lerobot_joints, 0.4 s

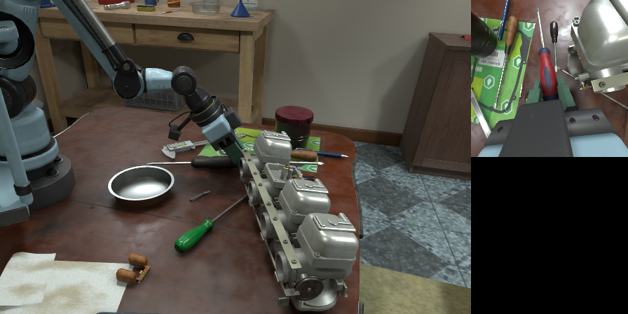R joints 23 22 150 -2 56 4, 401 -175 48, 51 -24 -83, -43 -90 0, 32. Camera 26 -741 424, 47 74 -48, 85 -52 3
{"j1.pos": 22.8, "j2.pos": 21.7, "j3.pos": 150.0, "j4.pos": -1.9, "j5.pos": 56.0, "j6.pos": 3.6, "grip.pos": 34}

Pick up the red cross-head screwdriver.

{"j1.pos": 19.6, "j2.pos": 2.7, "j3.pos": 123.8, "j4.pos": -9.2, "j5.pos": 56.0, "j6.pos": -4.4, "grip.pos": 30}
